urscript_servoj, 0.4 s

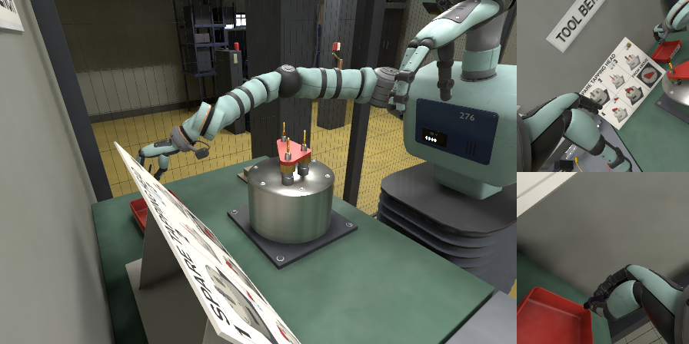R joints 105 49 -97 53 65 -46 83, 821 -280 115, 37 -10 -92, 90 -23 38, 6, tips 13 29 104, 18 48 105, 4 46 105. L joints 144 74 -86 112 130 -104 101, 488 146 342, 0 1 -100, -100 -1 0, 81, tips 13 11 103, 17 -90 104, 3 -90 105. Torso joints 144. Base. Camera 848 387 429, -39 -81 -44, -89 45 -3
servoj([1.8303, 0.8532, -1.6905, 0.9310, 1.1362, -0.7998, 1.4401]) # right
rq_move(237) # right
set_thumb([0.013, 0.029, 0.104]) # right
set_index([0.018, 0.048, 0.105]) # right
set_middle([0.004, 0.046, 0.105]) # right
servoj([2.5123, 1.2967, -1.5013, 1.9525, 2.2673, -1.8096, 1.7644]) # left
rq_move(0) # left
set_thumb([0.013, 0.011, 0.103]) # left
set_index([0.017, -0.090, 0.104]) # left
set_middle([0.003, -0.090, 0.105]) # left
set_torso([0.144])
set_base([0.000, 0.000, 0.0000])

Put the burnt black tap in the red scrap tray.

servoj([1.8246, 0.8075, -1.7448, 0.8821, 1.0860, -0.7569, 1.5043]) # right
rq_move(255) # right
set_thumb([0.013, 0.034, 0.103]) # right
set_index([0.017, 0.043, 0.104]) # right
set_middle([0.004, 0.045, 0.105]) # right
servoj([2.5115, 1.2980, -1.5009, 1.9534, 2.2674, -1.8087, 1.7636]) # left
set_base([0.000, 0.000, 0.0002])
